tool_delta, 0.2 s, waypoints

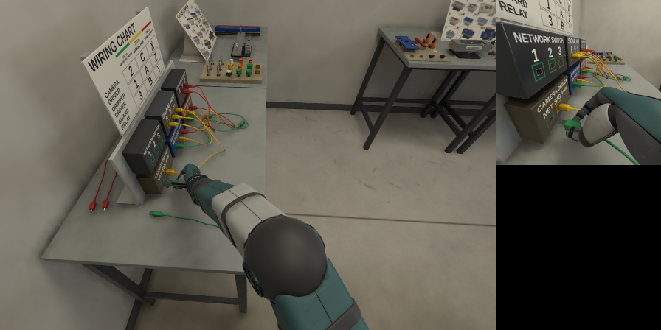R -240 639 483, -67 74 12, 15 -3 99, 3, tips 17 34 124, 16 59 126, 7 45 62. Base. Head 53 49. Camera 698, 0 75 66, 100 0 0

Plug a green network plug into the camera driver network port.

R500500500501500500497t503517495i503483494m500500500 B544501527
